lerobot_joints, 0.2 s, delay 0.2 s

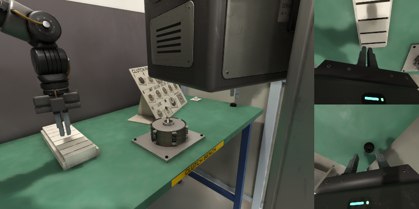R joints 94 56 -125 79 -60 8 -131, 508 -528 69, -1 0 -100, 91 -41 -1, 49. L joints 101 56 -125 131 -66 -11 -20, 371 361 113, 0 0 -100, 0 -100 0, 6. Torso joints 831. Base. Camera -177 302 328, 87 -40 -29, -43 -90 -4
{"right_j1.pos": 94.5, "right_j2.pos": 55.9, "right_j3.pos": -125.0, "right_j4.pos": 79.2, "right_j5.pos": -59.9, "right_j6.pos": 8.4, "right_j7.pos": -131.4, "right_grip.pos": 45, "left_j1.pos": 101.4, "left_j2.pos": 56.3, "left_j3.pos": -124.9, "left_j4.pos": 130.5, "left_j5.pos": -66.3, "left_j6.pos": -11.4, "left_j7.pos": -20.0, "left_grip.pos": 5, "t1.pos": 831.1, "forward.pos": 0.0, "left.pos": 0.0, "turn_left.pos": 0.0}

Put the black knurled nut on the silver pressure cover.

{"right_j1.pos": 91.3, "right_j2.pos": 55.0, "right_j3.pos": -125.8, "right_j4.pos": 76.6, "right_j5.pos": -56.1, "right_j6.pos": 8.3, "right_j7.pos": -133.8, "right_grip.pos": 45, "left_j1.pos": 101.5, "left_j2.pos": 56.2, "left_j3.pos": -124.9, "left_j4.pos": 130.6, "left_j5.pos": -66.4, "left_j6.pos": -11.3, "left_j7.pos": -19.9, "left_grip.pos": 7, "t1.pos": 830.4, "forward.pos": 0.0, "left.pos": 0.0, "turn_left.pos": 0.0}
